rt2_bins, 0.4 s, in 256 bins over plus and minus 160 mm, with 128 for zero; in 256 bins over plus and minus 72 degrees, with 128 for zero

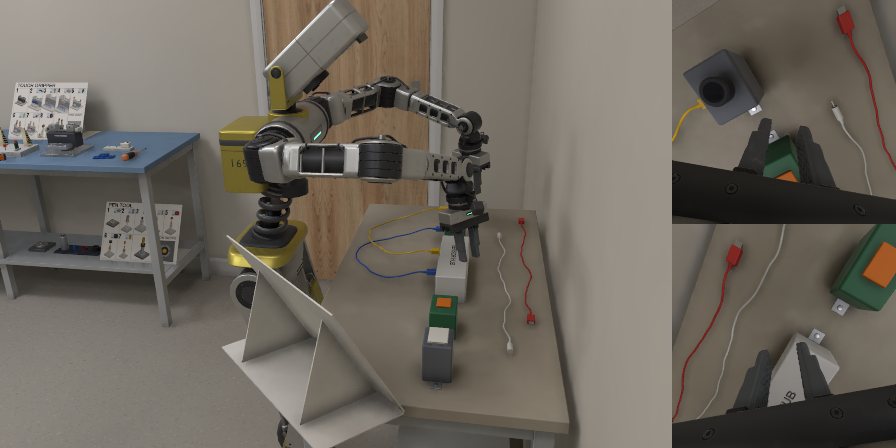R 503 -107 133, 17 -8 -98, -74 -66 -7, 28. L 497 378 132, 9 7 -99, 75 -66 2, 28. Base. Camera 529 -1581 806, -22 90 -37, 98 22 -4

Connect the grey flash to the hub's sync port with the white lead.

0 162 61 128 131 131 101 191 158 106 129 126 129 153 191 128 128 128
